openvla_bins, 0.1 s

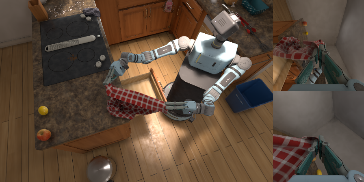R -167 -46 858, -44 76 -49, -51 -66 -56, 2. L 182 87 858, -100 -7 1, 2 -48 -88, 2. Camera 1970, 0 -44 -90

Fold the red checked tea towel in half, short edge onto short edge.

126 132 142 140 126 129 0 128 129 131 129 129 127 1
